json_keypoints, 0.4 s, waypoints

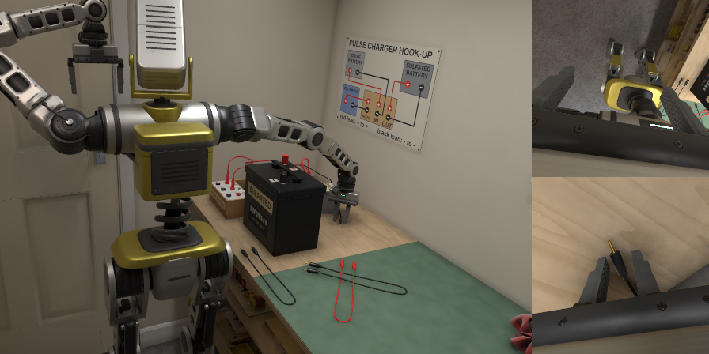R 152 -725 14, -7 8 -99, 76 65 0, 30. L 231 131 517, 0 0 -100, 0 -100 0, 110. Base. Camera -1066 282 754, 82 -45 -35, -45 -89 7
{"right": {"points": [159.5, -733.8, 133.1, 132.4, -740.9, 13.7, 170.8, -708.3, 13.7]}, "left": {"points": [230.6, 130.8, 636.7, 230.6, 65.8, 516.7, 230.6, 195.8, 516.7]}, "base": [0.0, 0.0, 0.000]}

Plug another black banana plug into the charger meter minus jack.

{"right": {"points": [157.8, -733.0, 133.6, 143.3, -731.4, 14.1, 158.6, -718.5, 14.1]}, "left": {"points": [231.1, 130.8, 636.0, 231.1, 65.8, 516.0, 231.1, 195.8, 516.0]}, "base": [0.6, 0.0, 0.000]}
